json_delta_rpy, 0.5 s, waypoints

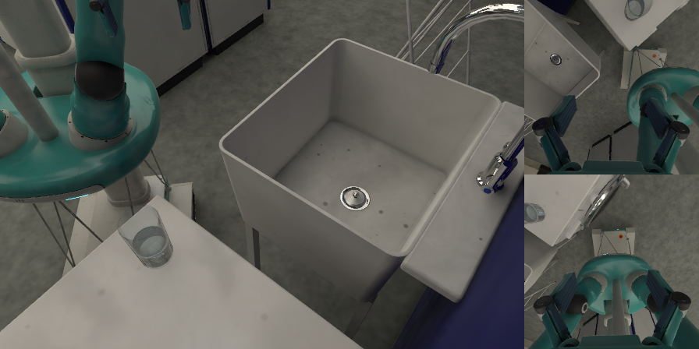R 371 16 644, 0 0 -100, 0 -100 0, 96. L 283 393 672, 0 0 -100, 0 -100 0, 96. Camera 811 516 980, -61 3 -79, 10 99 -4

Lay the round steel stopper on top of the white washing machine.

{"right": {"position": {"x": 0.3, "y": 0.1, "z": -0.1}}, "left": {"position": {"x": -6.4, "y": 52.5, "z": -57.0}, "rotation": {"roll": -0.1, "pitch": -1.7, "yaw": 4.3}, "grip": 0.94}}
